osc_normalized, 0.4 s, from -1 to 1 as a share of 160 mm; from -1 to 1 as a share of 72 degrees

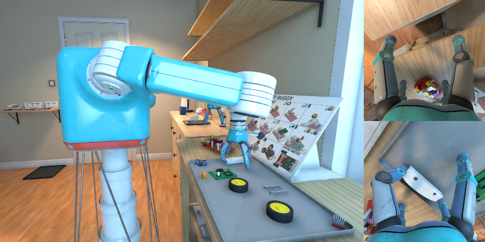R 463 -134 829, 0 0 -100, -100 5 0, 85, tips 0 -50 123, 79 0 120, 0 48 123, -78 0 121. L 551 258 913, 0 0 -100, 96 27 0, 126, tips 0 73 123, 72 0 123, 0 -73 123, -72 0 123. Base. Camera 63 -761 1111, 27 95 -17, 96 -27 -1

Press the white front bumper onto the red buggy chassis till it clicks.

[-0.003, -0.001, 0.098, 0.000, 0.000, 0.000, -0.11, 0.000, 0.000, 0.000, -0.017, 0.000, 0.007, 0.000, 0.000, 0.000, 0.000, 0.000, 0.000, 0.000, 0.000, 0.000, 0.000, 0.000, 0.000, -1.00, 0.000, 0.000, 0.000, 0.000, 0.000, 0.000, 0.000, 0.000, 0.000, 0.000, 0.000, 0.000, 0.000, 0.000, 0.000]
